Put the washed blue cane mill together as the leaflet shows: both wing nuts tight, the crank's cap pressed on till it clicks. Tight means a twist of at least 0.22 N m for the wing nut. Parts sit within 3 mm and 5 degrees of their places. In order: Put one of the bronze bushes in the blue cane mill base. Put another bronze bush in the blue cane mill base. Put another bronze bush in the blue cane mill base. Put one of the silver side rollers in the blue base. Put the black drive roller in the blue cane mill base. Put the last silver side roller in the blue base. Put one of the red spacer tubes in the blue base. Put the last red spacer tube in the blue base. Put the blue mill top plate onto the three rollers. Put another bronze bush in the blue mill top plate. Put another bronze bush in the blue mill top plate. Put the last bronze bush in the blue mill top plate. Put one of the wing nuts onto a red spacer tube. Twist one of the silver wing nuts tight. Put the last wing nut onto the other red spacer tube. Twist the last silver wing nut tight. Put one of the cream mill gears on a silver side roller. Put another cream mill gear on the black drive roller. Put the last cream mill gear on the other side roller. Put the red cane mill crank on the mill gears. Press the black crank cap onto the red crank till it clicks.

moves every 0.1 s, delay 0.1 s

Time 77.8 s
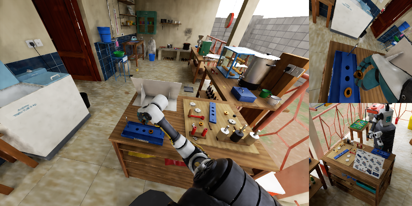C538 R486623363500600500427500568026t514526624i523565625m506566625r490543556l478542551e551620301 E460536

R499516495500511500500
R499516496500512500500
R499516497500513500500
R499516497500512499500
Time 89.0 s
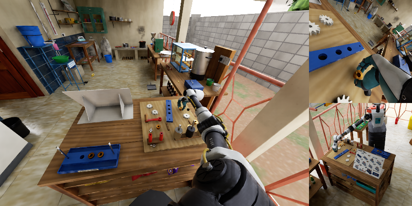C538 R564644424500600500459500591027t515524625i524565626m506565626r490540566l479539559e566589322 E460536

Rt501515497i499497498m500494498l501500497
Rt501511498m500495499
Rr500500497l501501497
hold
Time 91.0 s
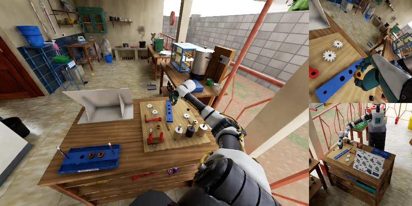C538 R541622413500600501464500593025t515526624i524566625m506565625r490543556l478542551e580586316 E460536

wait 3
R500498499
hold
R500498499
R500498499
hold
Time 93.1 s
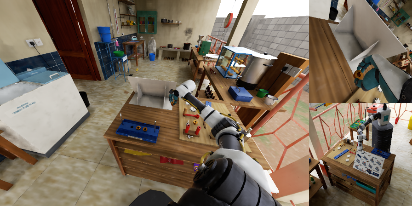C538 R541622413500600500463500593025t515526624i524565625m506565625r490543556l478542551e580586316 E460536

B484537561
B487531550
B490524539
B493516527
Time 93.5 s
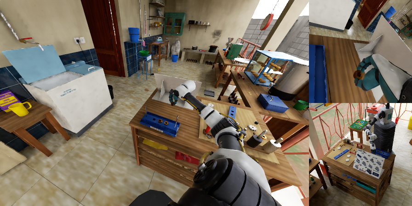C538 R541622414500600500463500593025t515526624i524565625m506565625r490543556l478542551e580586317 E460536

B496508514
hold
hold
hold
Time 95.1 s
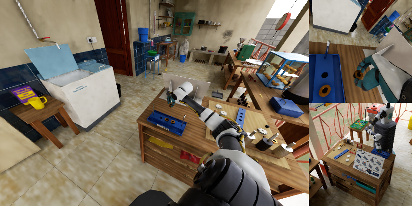C538 R535625408500600500466500594025t515526624i524565625m506565625r490543556l478542551e580588314 E460536

R466515470500504500500
R469516474500503500500
R475516479
R484515486
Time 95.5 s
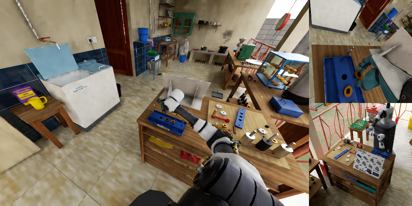C538 R522631398500600501472500596025t515526624i524565625m506565625r490543556l478542551e575600309 E460536

R491514492
R497508497
hold
R500498499500501500500
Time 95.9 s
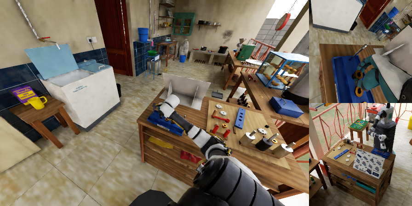C538 R518637394500600500472500596025t515526624i524565625m506565625r490543556l478542551e570607306 E460536

hold
hold
R500502499501500500500
R501506499
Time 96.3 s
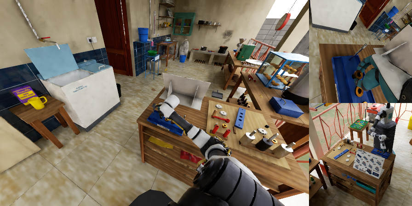C538 R518637394500600500473500596025t515526624i524565625m506565625r490543556l478542551e570607306 E460536

R501508499501500500500
R500507499
R499508499
R499509498
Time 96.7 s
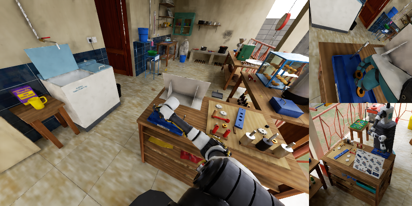C538 R518640394500600501473499596025t515526624i524565625m506565625r490543556l478542551e570609305 E460536

R499505499
hold
hold
hold
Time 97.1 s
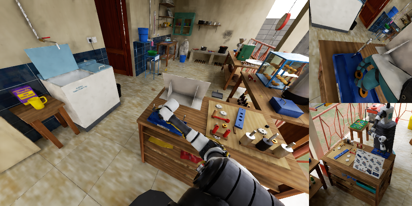C538 R518643394500600501473499596025t515526624i524565625m506565625r490543556l478542551e569610304 E460536

Rt501507499i500497499m500497499
Rt500499500i500499500m500499500
Rt500498500i500502500m500502500
Rt500496500i500504500m500504500
Rt500495500i500508500m500508500r500499502l500499501
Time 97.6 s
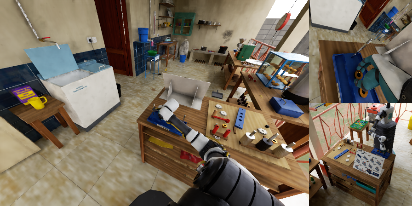C538 R518643394500600501473499596028t515524624i524566625m506566626r490543556l478542551e569610304 E460536

Rm500507500r500500504l500500503
Rt500499500i500504500m500504500r500499504l500499504
Rr500497504
R500496499r500497504l501498505
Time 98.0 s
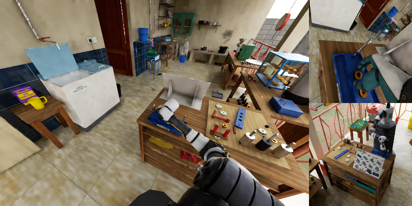C538 R518643394500600501473499596040t515519624i524574625m506573626r490543559l478541554e569610304 E460536

R500492499r500499504l501498503
R502484502500499500500t500488500i500511500m500512500r500501503l501499503
R505475508i500512500r500500502l500500502
R511468516500498500500r500500502
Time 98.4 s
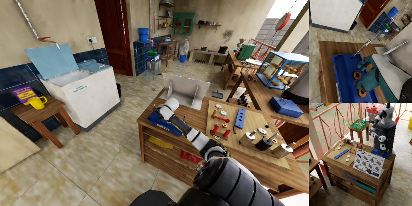C538 R518641395500600501473499596043t515518624i524576625m506576626r490540564l479539558e570609305 E460536

R517464524500497500500
R522462530500495500500
R524460533500495500500
R524461533500495500500
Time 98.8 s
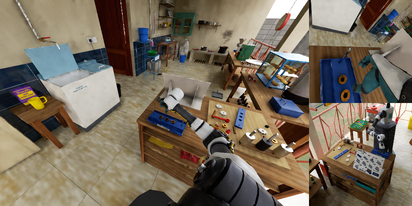C538 R524628404500600501469499595062t515508624i524585625m506585626r490540566l478539560e573598312 E460536

R523463531500495500500
R521467527500496500500
R517473521501497500500
R511482513501498500500
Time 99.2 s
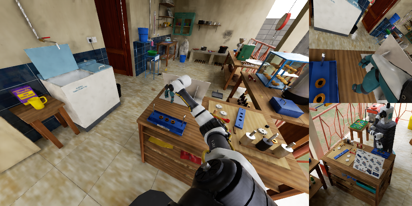C538 R534614416500600500462500593063t515508624i524585625m506585626r490540566l478539560e568590321 E460536

R506490505
hold
hold
hold
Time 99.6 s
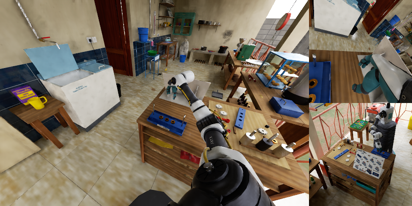C538 R537610420500600501461499592063t515508624i524585625m506585626r490540566l478539560e566588324 E460536

hold
B500500495
B501500485
B502501474
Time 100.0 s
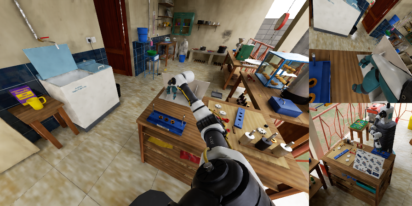C538 R537610420500600501461499592063t515508624i524585625m506585626r490540566l478539560e565588324 E460536

B503501465
B504501455
B505501446
B505501438
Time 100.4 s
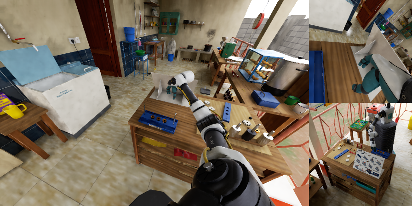C538 R537610420500600501461499592063t515508624i524585625m506585626r490540566l478539560e564588325 E460536

B506501432
B506501427
B506501423
B506501420
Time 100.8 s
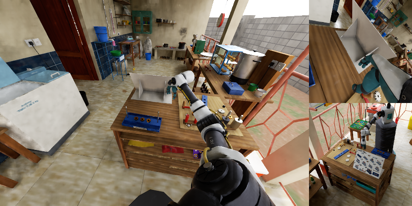C538 R537610420500600501461499592063t515508624i524585625m506585626r490540566l478539560e563588325 E460536

B507501419
B507501420
B507501422
B506501426
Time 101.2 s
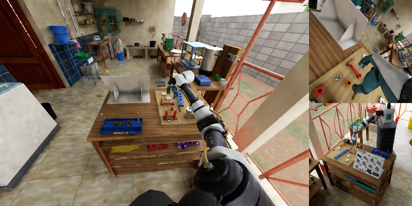C538 R537610420500600501461499592063t515508624i524585625m506585626r490540566l478539560e563588325 E460536

B505501430
B505501436
B505501444
B504501452
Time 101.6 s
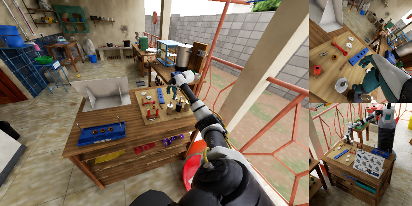C538 R537610420500600501461499592063t515508624i524585625m506585626r490540566l478539560e564588325 E460536

B503501461
B502501471
B502501481
hold
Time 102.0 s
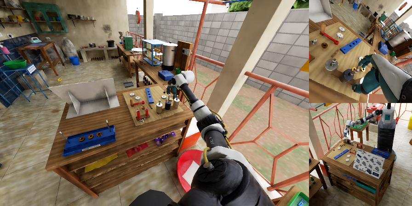C538 R537610420500600501461499592063t515508624i524585625m506585626r490540566l478539560e565588324 E460536

hold
hold
hold
hold
R508499504500499500500
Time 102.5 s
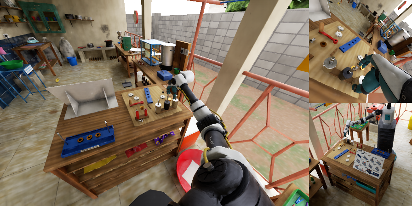C538 R537610420500600501461499592063t515508624i524585625m506585626r490540566l478539560e566588324 E460536

R516500512
R524501519500498500500
R526502520500497500500
R523501517
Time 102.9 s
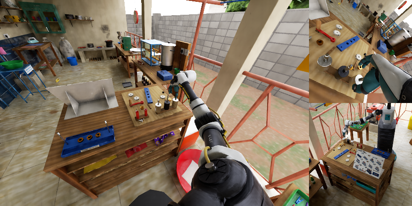C538 R542611425500600501459499591063t515508624i524585625m506585626r490540566l478539560e562586327 E460536

R518500512500499500500
R510499506
hold
hold
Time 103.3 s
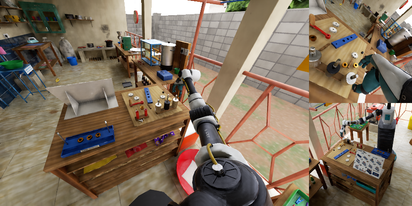C538 R550612431499600500457500590063t515508624i524585625m506585626r490540566l478539560e556580331 E460536

hold
hold
hold
R500497496
hold
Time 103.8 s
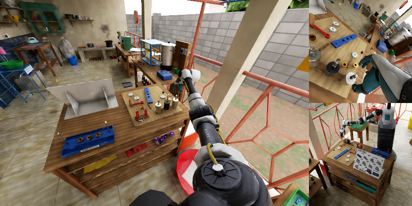C538 R550612431499600500457500590063t515508624i524585625m506585626r490540566l478539560e556580331 E460536

hold
hold
hold
R500504498
R501511498
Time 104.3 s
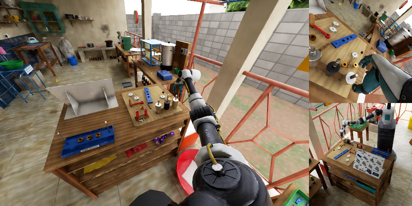C538 R550612430499600500457499590063t515508624i524585625m506585626r490540566l478539560e556580331 E460536

R501518497
R500521497
R499523498
R499523498
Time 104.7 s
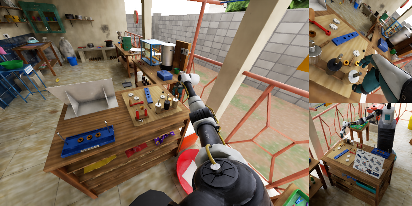C538 R550620430500600500457500590063t515508624i524585625m506585626r490540566l478539560e556583330 E460536

R500522497
R500519497
R500511497
hold
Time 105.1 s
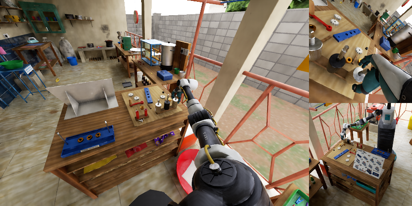C538 R550629430499600500457500590063t515508624i524585625m506585626r490540566l478539560e555585329 E460536

hold
Rt500506500i500495500m500495500
hold
Rt500506500i500495500m500495500
Rt500504500i500495500m500495500
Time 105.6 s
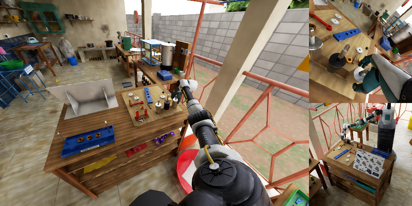C538 R550629430499600500457500590055t515512624i524582625m506582626r490540566l478539560e555585329 E460536

Rt500504500i500495500m500494500
Rt500504500i500495500m500494500
Rt500499500i500495500m500494500
Rt500501500i500499500m500499499
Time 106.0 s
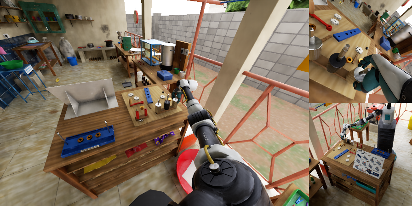C538 R550629430499600500457499590046t515515624i524576626m506576626r490540566l478539560e555585329 E460536

Rt501514498i499494499m500494498r500500499l501500499
R500498497t502527494i498489498m500488496r500500497l501500497
Rt503535490i498484496m500483494
Rr500500497
Rt503534490i498482496m499482494r500500497l501500498
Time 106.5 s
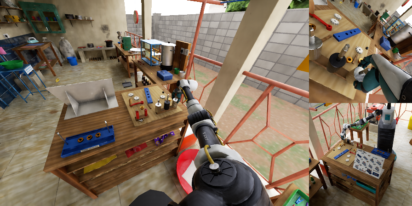C538 R550629430499600500457500590042t515518624i524575625m507575625r490540563l479539557e555585329 E460536

Rl501500498
Rr500500497l500500498
Rr500500497l500500498
R500494497
R500489497r500501497l500501498
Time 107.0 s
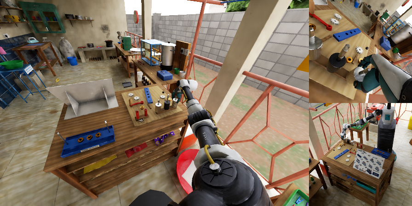C538 R550629430500600500457500590042t515518624i523575625m506574625r490540559l479539554e555585329 E460536

R500483498500500500500
R499476498
R497467498501499500500r499501499l500501499
R494456497501498500500
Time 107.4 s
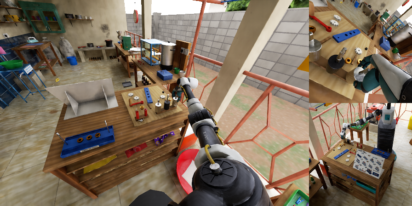C538 R550625430500600499457500590042t515518624i523574625m505574625r490541557l479540552e555584329 E460536

R487448498501496500500
R479444500501494500500r500502499l500501499
R471446501500491500500
R466447502500489500500
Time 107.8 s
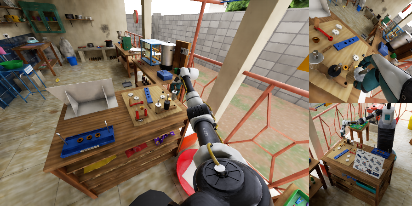C538 R544607431500600500451500587042t515518624i523574625m505574625r490542556l478542551e552579332 E460536

R462452499500488500500
R457457494500487500500
R453464487500487500500
R451473482501487500500
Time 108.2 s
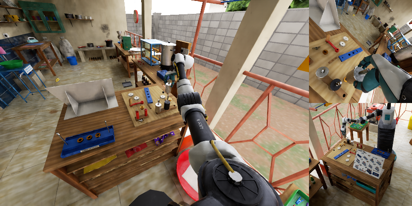C538 R529591431500600499437500578042t515518624i523574625m505574625r490543556l478542551e539566338 E460536

R449481477501488500500
R449487474500488500500
R448491472500488501500
R449494471500489501500t502535489m500484495
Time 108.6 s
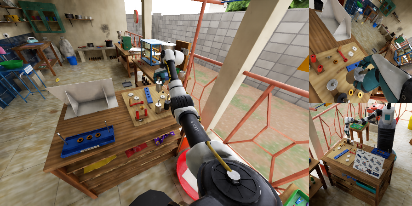C538 R509586424500600500425500566042t515518624i523574625m505574625r490543556l478542551e532570337 E460536

R450497469500489500500
R450498469500489500500
R451500469499490500500
R451501468499490501500
